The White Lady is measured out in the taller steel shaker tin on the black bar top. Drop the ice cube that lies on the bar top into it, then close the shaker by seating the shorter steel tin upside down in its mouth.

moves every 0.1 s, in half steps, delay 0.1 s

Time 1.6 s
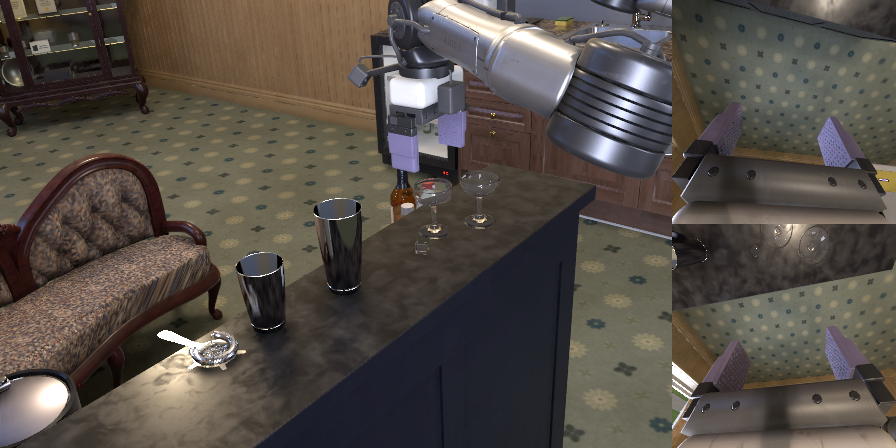C526 R563574578500600500570500572094e635553608 L522580472502600499568500574094e554545397

hold
B504500505
B514500517
B527500534
B540499550
B549497562
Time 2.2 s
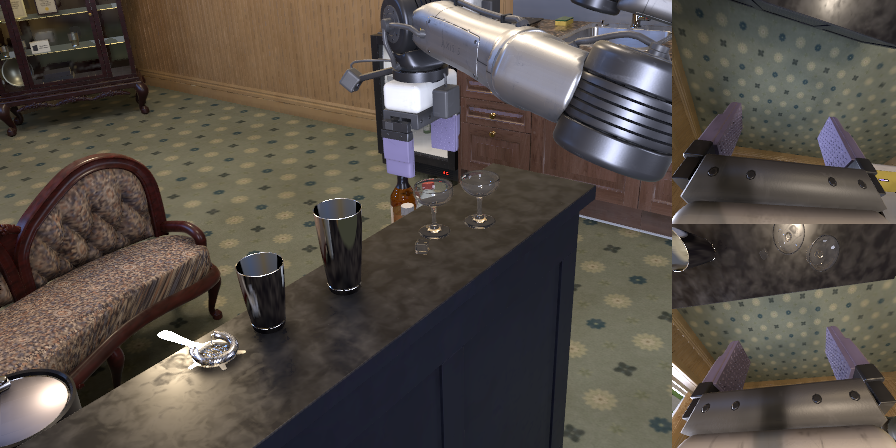C526 R546575575500600500562500579094e619553611 L516580465502600499559500581094e556545394

B554494569
B555492572
B552490569
B546489562
B536489550
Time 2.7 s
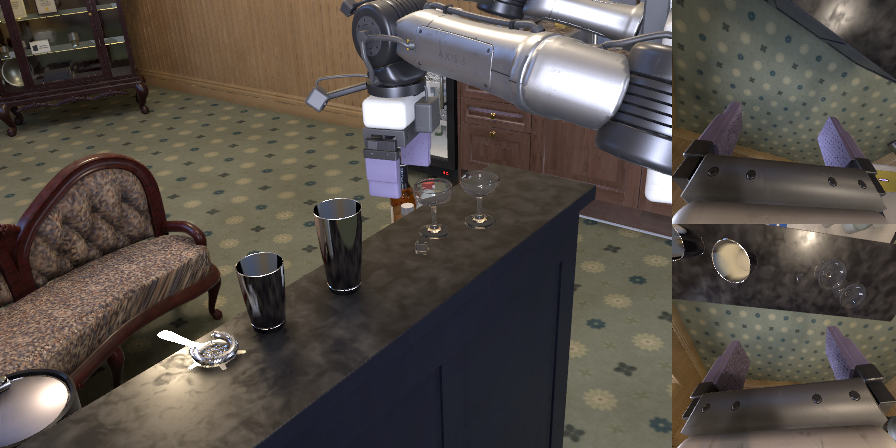C526 R512574565500600500541500591094e573553617 L509580451502600500538499592094e565546391

B524491536
B511496518
hold
hold
hold
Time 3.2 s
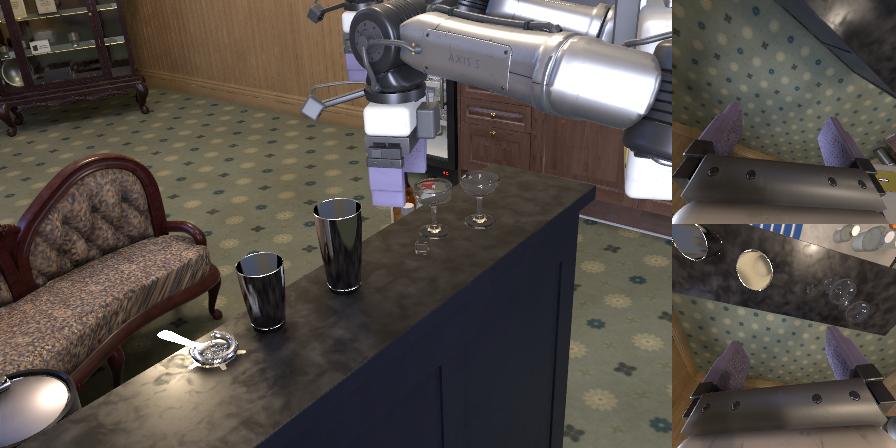C526 R507574562500600500536500593094e562553617 L510580448502600500534500594094e569545391

hold
hold
hold
R504508504502506500500 L490506502508494500500
R508518506502514500495e508492512 L480516502516488502500
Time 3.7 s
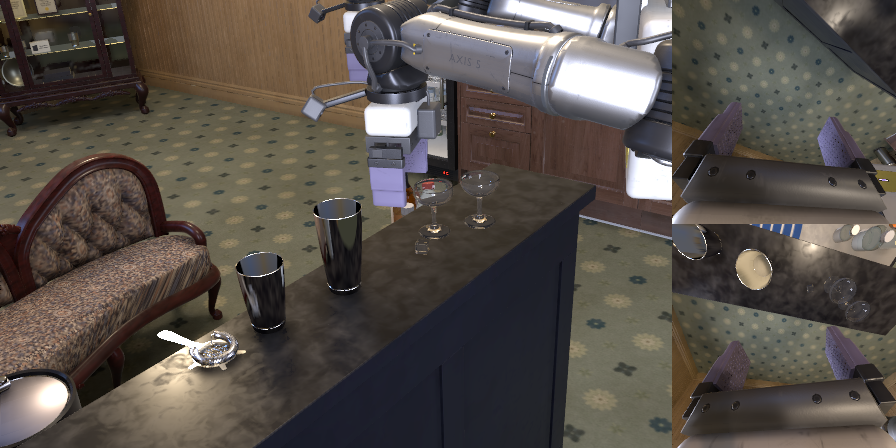C526 R507576562500600500539499592094e562553618 L508581448502600503531496595094e569546391

R514534512506526498500e516482520 L466530506528476502500
R522546520508538498489e516486526 L454540511540466503500
R530560526510550498500e514504532 L440552517552458501500
R536570529512558498489e512516534 L434560521560452499500
R538576531514562498500 L432566525562450493500
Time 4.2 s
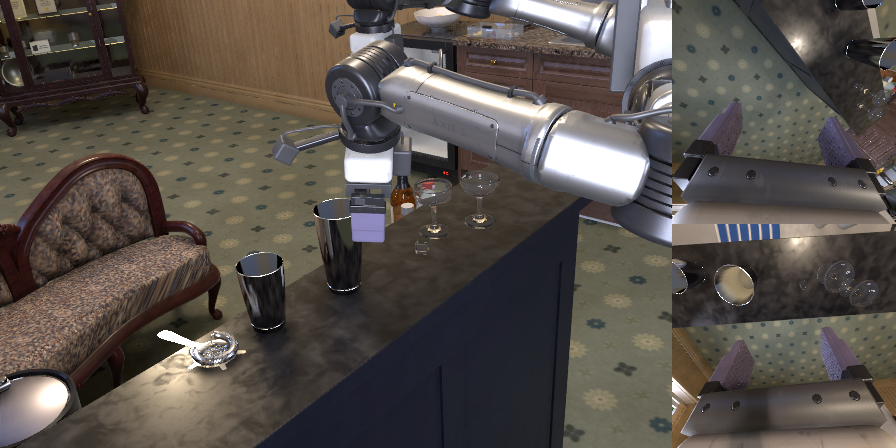C526 R513588567503600507569493572078e565553625 L496591451495592539502462592094e565569387

R538576533514562500494 L432566531560450489500
R538580533516562502500 L432572531560450483500
R540582533516562504496 L433574535560450479500
R538586533516562506500 L435576539558452475500
R532592530516558506497 L439574545556456473500
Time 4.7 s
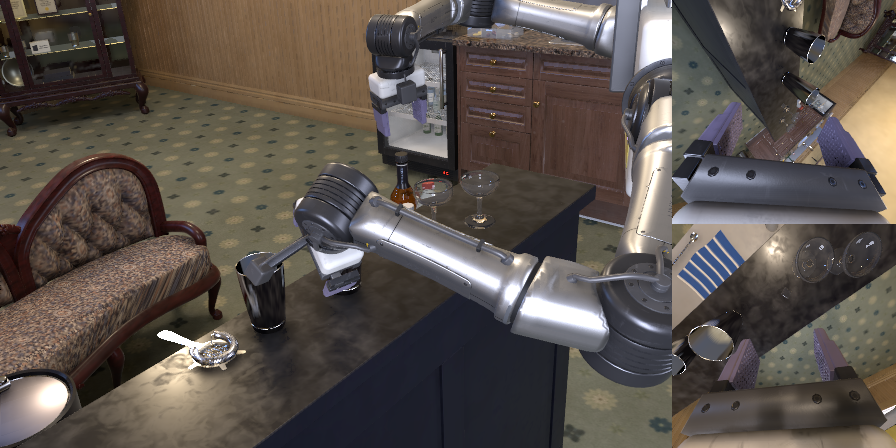C526 R523609576507598518597488523068e568559633 L478610458482562576458425551094e561603393

R526602524516554506500 L443576549556458471500
R520610518516552506500 L447578553554460467500
R516616514514546508500 L451580563555462465500
R510620510512540508500e488556490 L453578571555466463500
R506614506510532506500 L457578579553468461500
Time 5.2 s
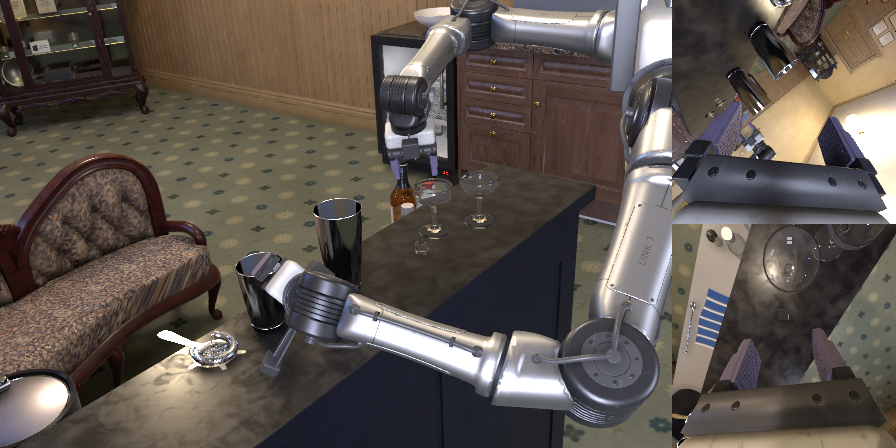C526 R528642581512595528597495475065e567573634 L464633475465525590424436489094e559629408

R502602506510526506500 L463576581551470459500
R500582504508520506500 L473574586549474459500
R502564502506516504500 L481572588547476459500
R502544500504512504500 L487564588543480461500
R500528500502508502500 L491556582537484465500
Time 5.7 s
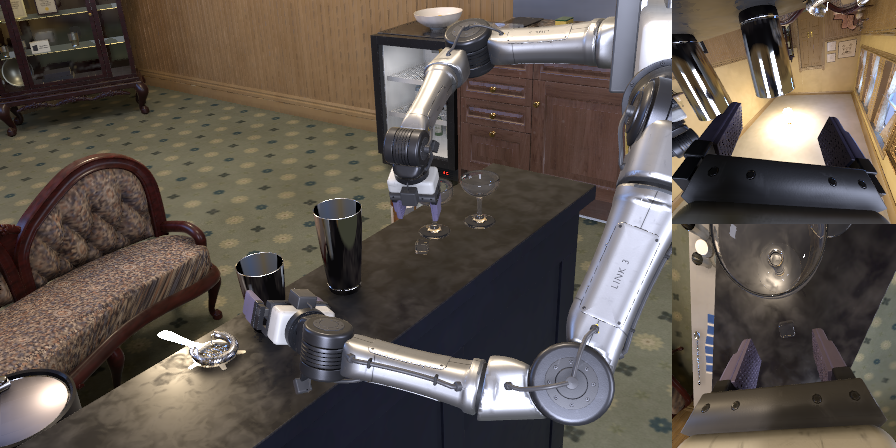C526 R528659582513594531592500461065e565584630 L458651495452505588414475455094e558648429

R500514500 L495544570528488472500
L497534556522490478500
L499524538516494484500
L500516526510496490500
L500508512
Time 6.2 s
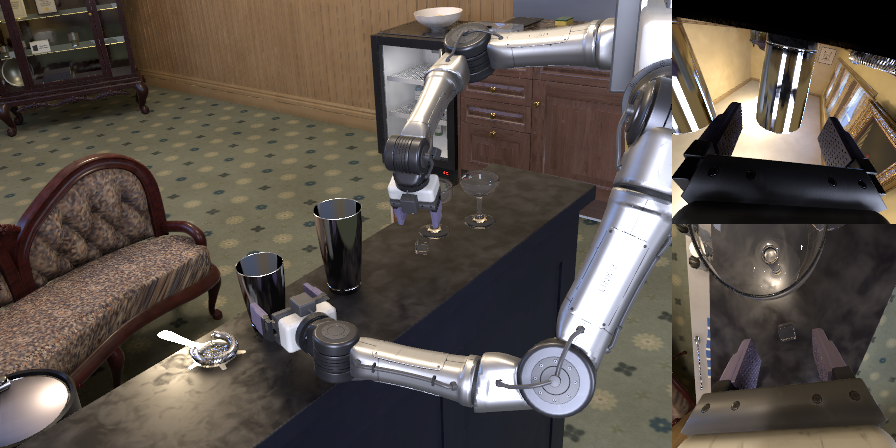C526 R528661582514594531591500459065e564585630 L458660508446498584416501446094e559655442

L500502504500500498500
hold
hold
R500506502500500500503 L496502506
R502516502500498500493 L490504516
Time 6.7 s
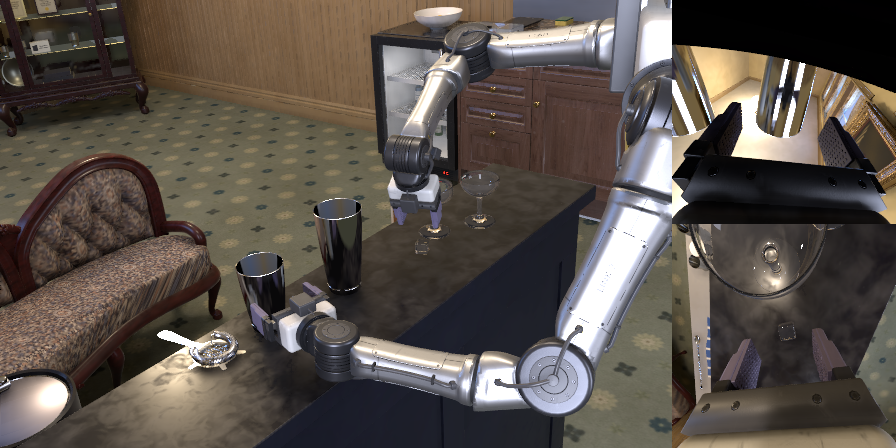C526 R528661582513594531591500459065e564586630 L458660509446498584416501446094e559655442

R502530502500496500500 L480508530
R502540500500494500488 L471508542
R500548500500494500500 L467510548
R498550500500494500486 L467510550
R498546500 L471510544
